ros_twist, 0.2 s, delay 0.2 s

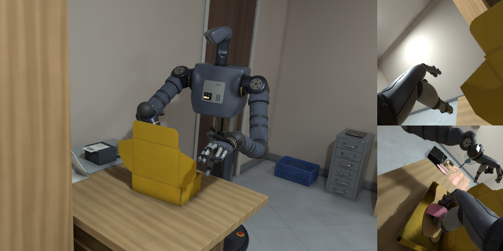R 567 -11 141, -1 0 -100, 2 100 0, 16, tips 14 31 123, 23 64 125, 6 60 124, -10 42 56, -22 42 51. L 742 255 223, 74 -11 -67, -67 -3 -74, 90, tips 15 6 125, 24 -99 126, 7 -99 125, -10 -40 66, -21 -39 59. Base. Camera 1723 668 661, -86 -43 -27, -46 88 7

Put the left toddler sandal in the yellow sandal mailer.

right_twist: {linear: {x: 0.007, y: -0.002, z: -0.062}, angular: {x: 0.00, y: 0.00, z: -0.08}}
right_gripper: {position: 0.001}
right_thumb: {thumb_x: 0.000, thumb_y: 0.000, thumb_z: 0.000}
right_index: {index_x: 0.000, index_y: 0.000, index_z: 0.000}
right_middle: {middle_x: 0.000, middle_y: 0.000, middle_z: 0.000}
right_ring: {ring_x: 0.000, ring_y: 0.000, ring_z: 0.000}
right_little: {little_x: 0.000, little_y: 0.000, little_z: 0.000}
left_twist: {linear: {x: 0.000, y: 0.000, z: 0.000}, angular: {x: 0.00, y: 0.00, z: 0.00}}
left_gripper: {position: 0.090}
left_thumb: {thumb_x: 0.000, thumb_y: 0.000, thumb_z: 0.000}
left_index: {index_x: 0.000, index_y: 0.000, index_z: 0.000}
left_middle: {middle_x: 0.000, middle_y: 0.000, middle_z: 0.000}
left_ring: {ring_x: 0.000, ring_y: 0.000, ring_z: 0.000}
left_little: {little_x: 0.000, little_y: 0.000, little_z: 0.000}
cmd_vel: {linear: {x: 0.000, y: 0.000}, angular: {z: 0.00}}
